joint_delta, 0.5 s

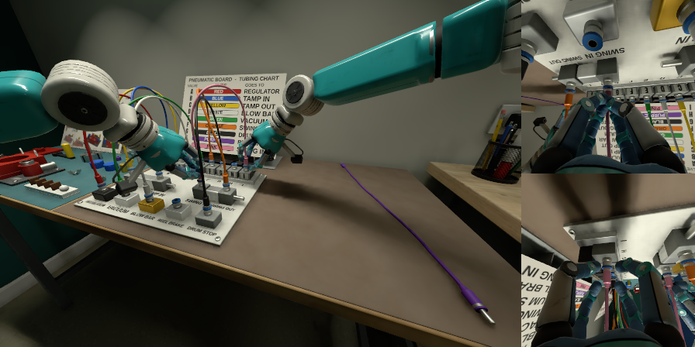R joints 84 20 -89 53 111 -35 -68, 627 29 79, 31 56 -77, -36 81 45, 32, tips 0 -23 123, 23 0 123, 0 23 123, -23 0 123. L joints 47 48 -50 110 44 -63 -10, 535 154 87, 57 -34 -75, -9 88 -46, 0, tips 0 2 125, 8 0 126, 0 -8 123, -8 0 128. Torso joints 487. Base. Head 0 25. Camera 166 0 251, 91 0 -42, 0 -100 0

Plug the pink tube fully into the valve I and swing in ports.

R500499501498501498498499t500500500i500500500m500500500r500500501 L510496497490517489495500t500490495i486500492m500511494r518500491 B500500500
